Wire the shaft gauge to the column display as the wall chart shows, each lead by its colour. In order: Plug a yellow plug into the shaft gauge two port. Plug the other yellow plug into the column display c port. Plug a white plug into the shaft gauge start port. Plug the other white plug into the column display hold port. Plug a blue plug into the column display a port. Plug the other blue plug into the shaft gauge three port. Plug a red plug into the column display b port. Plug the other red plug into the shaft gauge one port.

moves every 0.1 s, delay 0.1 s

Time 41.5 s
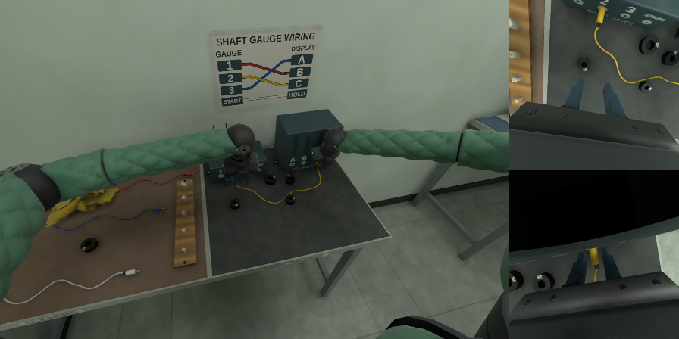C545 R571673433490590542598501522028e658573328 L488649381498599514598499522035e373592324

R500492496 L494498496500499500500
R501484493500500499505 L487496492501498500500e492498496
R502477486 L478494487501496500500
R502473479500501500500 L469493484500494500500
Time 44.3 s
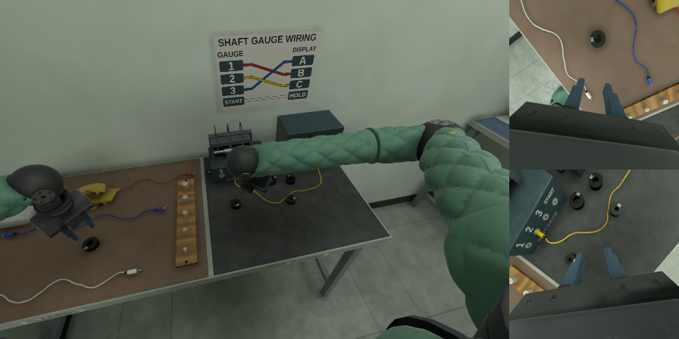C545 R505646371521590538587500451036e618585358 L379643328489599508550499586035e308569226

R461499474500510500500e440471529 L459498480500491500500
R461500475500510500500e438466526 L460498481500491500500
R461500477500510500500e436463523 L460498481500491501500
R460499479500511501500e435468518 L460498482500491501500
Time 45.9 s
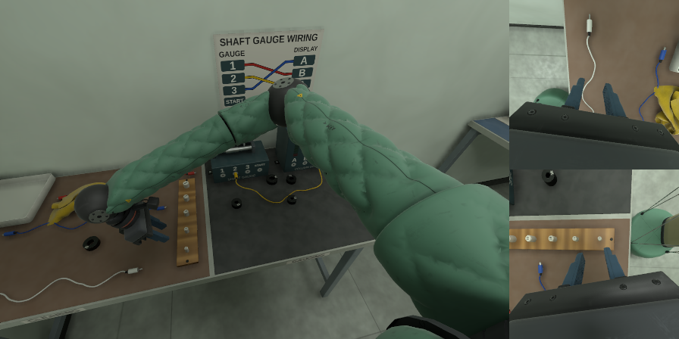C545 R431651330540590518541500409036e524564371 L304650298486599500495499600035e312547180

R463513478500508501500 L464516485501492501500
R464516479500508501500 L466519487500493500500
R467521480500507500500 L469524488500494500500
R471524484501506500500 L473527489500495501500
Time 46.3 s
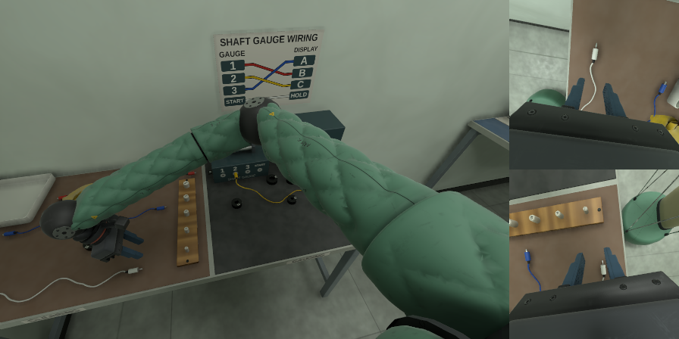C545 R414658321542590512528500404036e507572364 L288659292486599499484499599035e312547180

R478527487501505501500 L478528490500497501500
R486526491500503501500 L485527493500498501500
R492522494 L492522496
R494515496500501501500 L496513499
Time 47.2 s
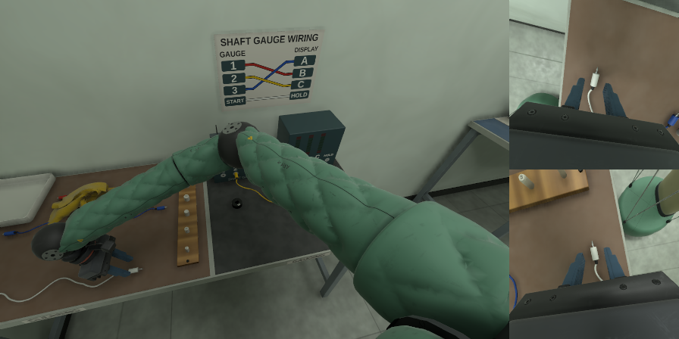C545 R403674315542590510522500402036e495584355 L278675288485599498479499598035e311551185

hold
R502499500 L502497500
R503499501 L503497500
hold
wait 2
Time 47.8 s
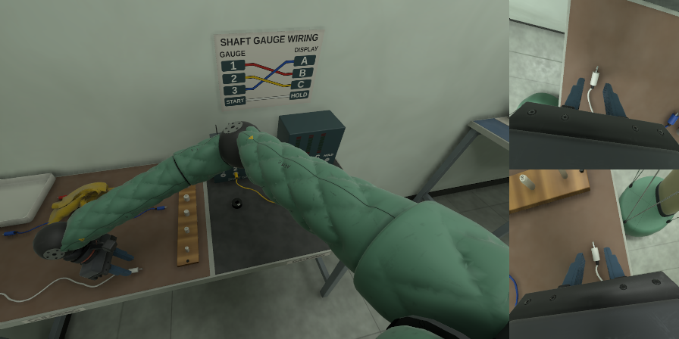C545 R404674316542590510522500402036e495584355 L278675289485599498479499598035e311551185

hold
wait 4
R501500499500500500503 L501500500
R501502498500500500496 L501502500501499500497
R502505498 L501505499501499500507
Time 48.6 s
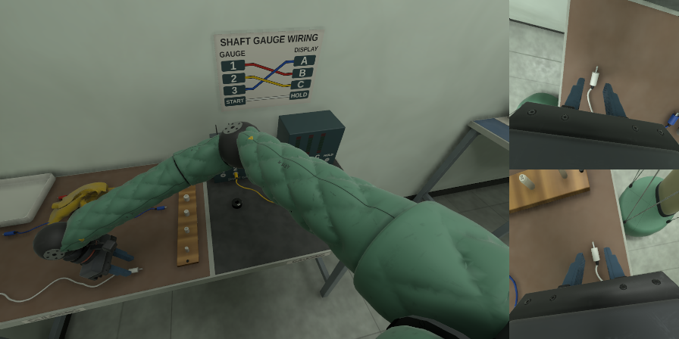C545 R404674316542590510522500402036e495584355 L278675289485599498479499598035e311551185

R502508499501500500490 L500508499500500500504
R502510499 L500510500
R502510499 L500510501500500500505
R502509499 L500509500
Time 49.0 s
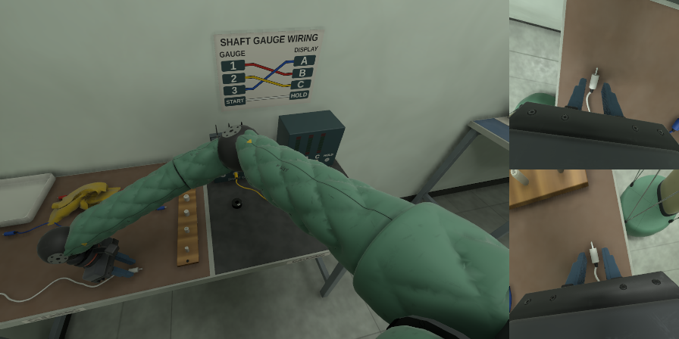C545 R404678315543590510522501402029e495586354 L278680289486599498479499598027e311552187

R502508499500500500497 L502508499
R502505499500500500507 L503506499
R502503499 L502503499
hold
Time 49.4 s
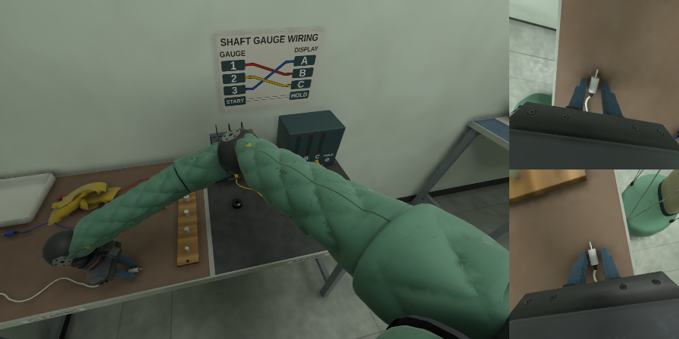C545 R404682315543590510522500402026e495588354 L278684289486599498478499598027e311554189

L501499499500500500503
hold
L501498500
L501497500501500500496
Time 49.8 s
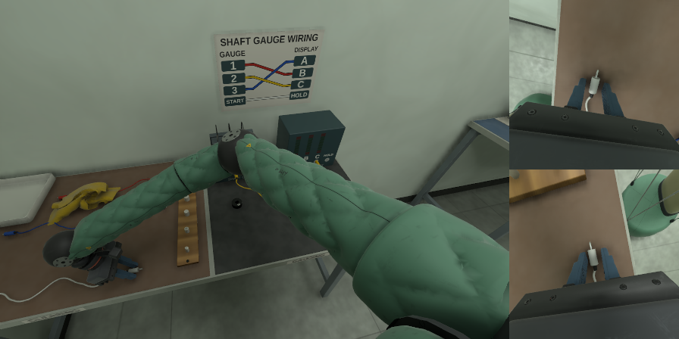C545 R404682315543590510522501402026e495588354 L278684289486599498479499598030e310554189

hold
hold
hold
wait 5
R501499499500500501494 L502499499500500500494
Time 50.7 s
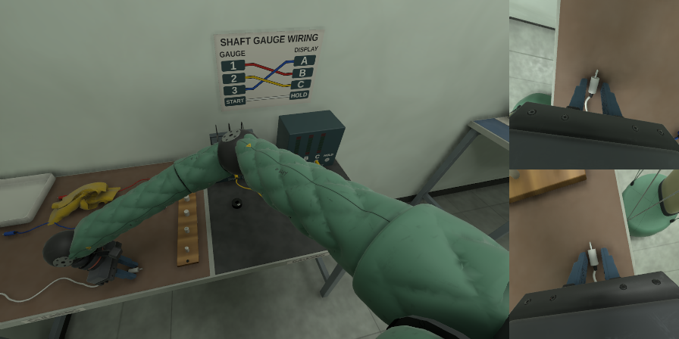C545 R405682315543590510522501402026e495588354 L278684289486599499479498598026e311554189

R501499499500500501474 L503499499500500500474
hold
hold
L501498500
hold
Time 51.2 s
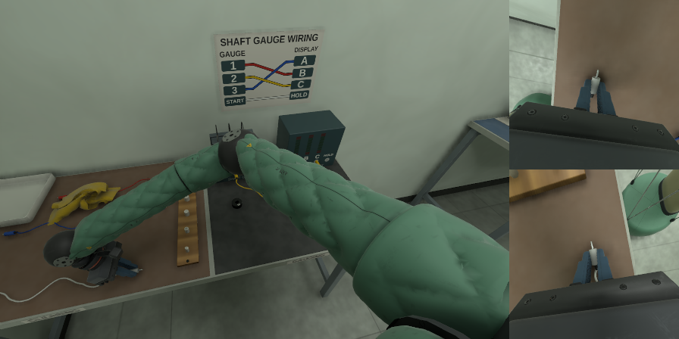C545 R404682315542590510522501402012e495588354 L278684289486599499479498598013e310554189

hold
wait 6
R501492499 L502491499
R502484499501499500500 L503482499
R503475500 L505474499499501501500
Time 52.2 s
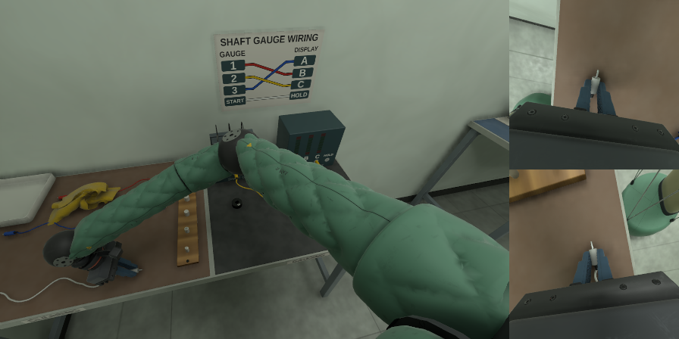C545 R404681315542590510522501402012e495588354 L279683289486599499479498598013e311554189

R505467500500498499500 L508468500
R509460501499497499500 L512461504500503500500
R513458503500496500500 L516459508500504500500
R519461506500495500500 L524460510499505500500e500501498
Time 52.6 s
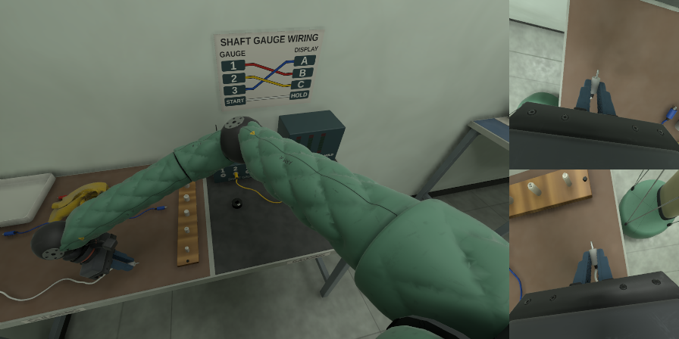C545 R407668316542590512525501403012e497580357 L282670290485599499481499598013e312549184

R526466509500495499500 L531465511499505500500
R530470512500494499500 L536468513500506500500
R532473514500494500500e521470513 L538470513500506500500
R534476515500494500500e520461512 L540475513500506500500e498506508
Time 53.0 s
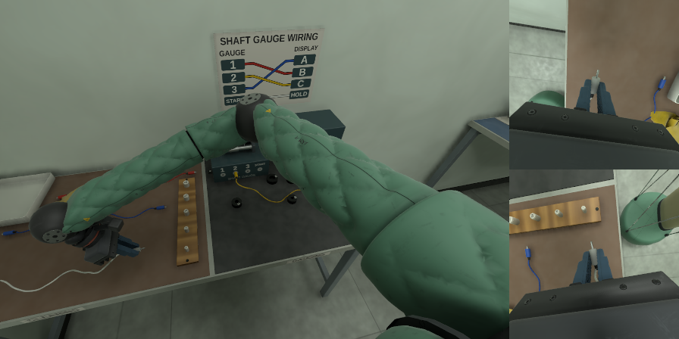C545 R415654319541590515532501405012e506568364 L291656295485599499488499599013e312546181

R535476515500494500500 L543479514500506499500
R535479514499494499500 L543483514500506499500
R537480516500494499500 L543482515500507500500
R537483517500494500500 L543483516500507500500
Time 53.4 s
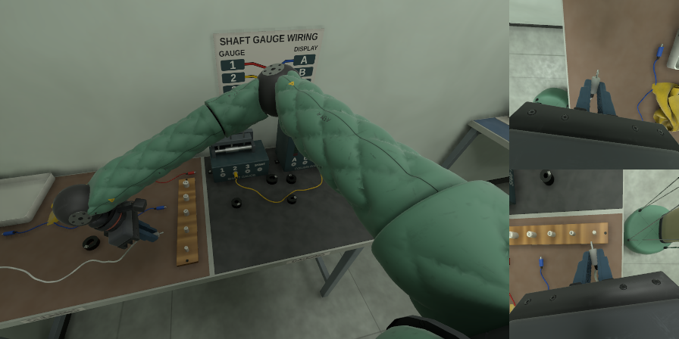C545 R429644325539590519541501409012e519554371 L309646301485599500497499600013e312548182

R537484517500493500500 L544483514500506500500
R536485517500493499500 L543484513500506500500
R536487517500494499500 L542485512500507500500
R537488519500494500500 L544486514500507499500
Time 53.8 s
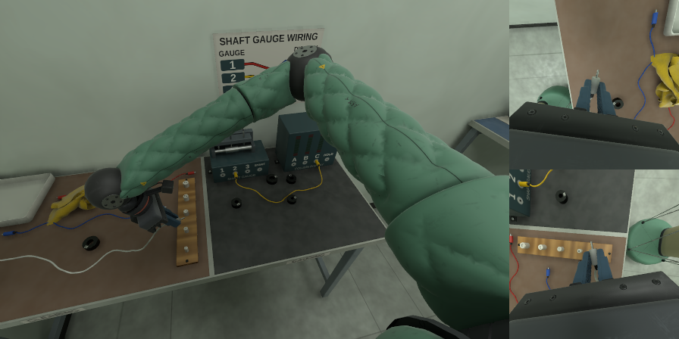C545 R446637334537590523551501414012e535547374 L329639308485599502508499600013e310551188

R538490518500493500500 L545488517500507499500
R539491517500492500500e537486502 L545490519500508500500e496514538
R541491516500492500500 L547492521500508500500
R539493515500492500500 L546492519500508500500
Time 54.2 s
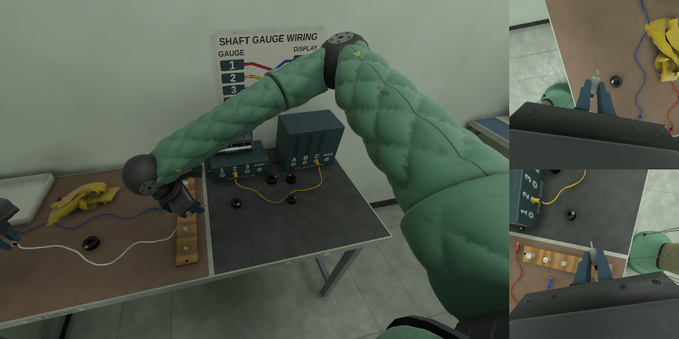C545 R463633342534590527560501420012e554540376 L348635315486599504520499598013e308556199

R538495515500492499500 L547494516500509500500e499516541
R537494514500492499500 L545493515500509500500
R537495513500491500500 L543493516500509500500
R539494515501491500500 L544493515500509500500
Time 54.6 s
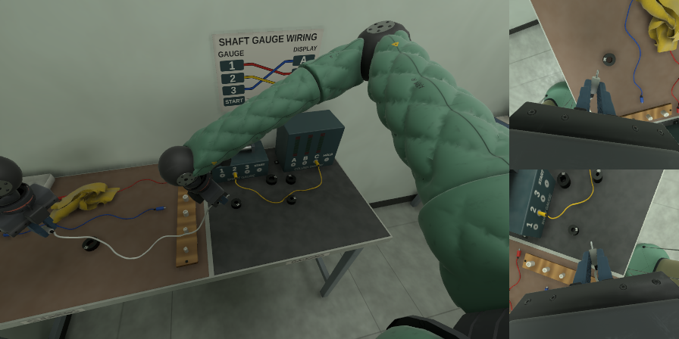C545 R479631349531590531569500428012e573536375 L367632323486599506532499595013e307562215

R540494515501491500500 L545493514500509500500
R541494515500491500500e552501488 L545493515500509500500e507512547
R540494515500491500500 L544493515500510500500
R541495515500490500500 L545494517500510499500
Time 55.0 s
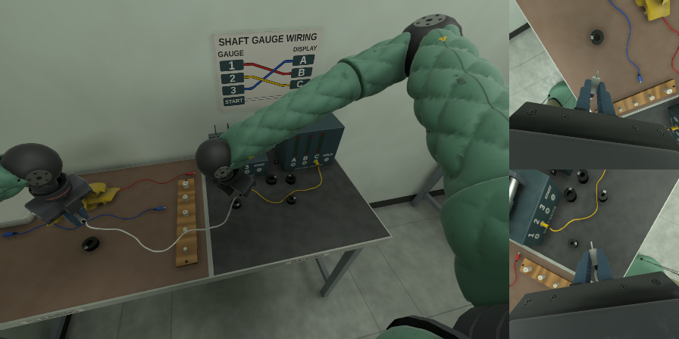C545 R496629355526590535579501439012e595533371 L386630330487599507545499589013e309567234

R540496514500490500500 L545496517500510499500
R539496514500490500500 L544497517500510500500
R538495514500490500500e546496477 L544497517500510500500
R537496515500491500500 L543496516500509500500
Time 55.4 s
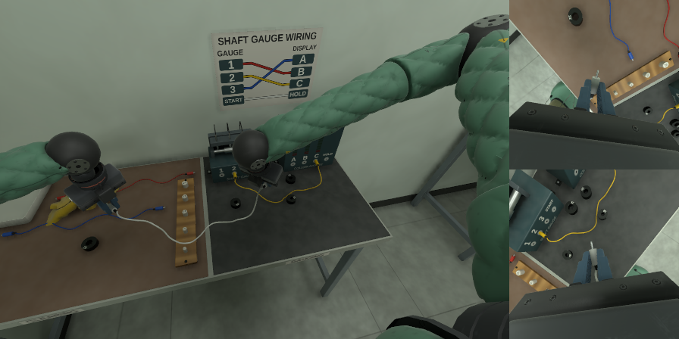C545 R513627362520590539587501451012e617532362 L404628338489599509558499581013e314573254

R537495515501491500500 L544496516501509500500e522508548
R538496515500491500500 L544497518501510500500
R537496515500491500500 L543498520500510500500
R535497515500491500500 L543499519500509500500
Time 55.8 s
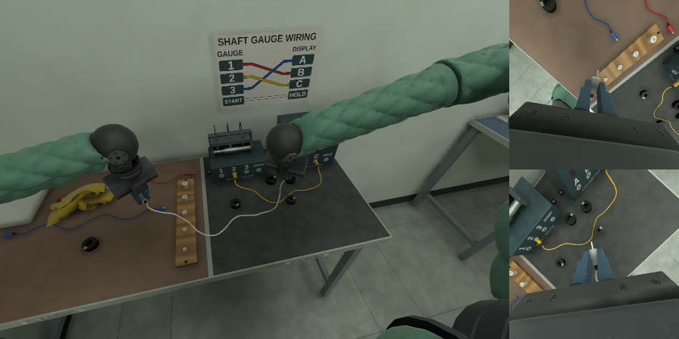C545 R529626369515590541593501464012e638531349 L423627346490599511569499572013e322577274

R533497515501491500500e534503471 L543497519501509500500e530506545
R533497516501491500500 L543496519501509500500
R533496516500491500500 L542496520500509500500
R532498516500491500500e529514470 L542498520500509499500
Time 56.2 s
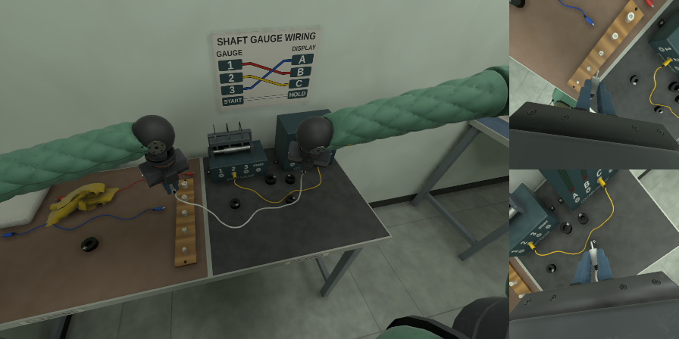C545 R544625376509590543598501478012e655533334 L441627355491599512579499562013e334579293

R531499517500491500500 L542500521500509499500
R530501518501492500500 L540502521501508500500e535503535
R529502518501492500500e518517477 L539504520501508500500
R528504518500492499500 L539506520500508500500
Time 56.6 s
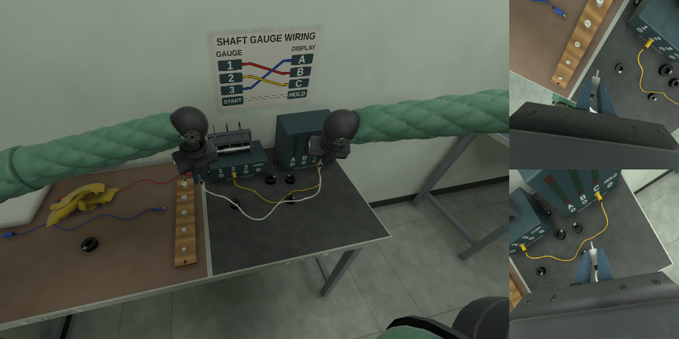C545 R558626385503590544600501491012e667538319 L460627364493599513586499551013e348581309

R527506517500493500500 L539508521500508499500
R525509518501493500500 L539510522501507499500
R524511520501493500500 L539511523501507500500
R524513520500493500500 L537512521501507500500e539505524
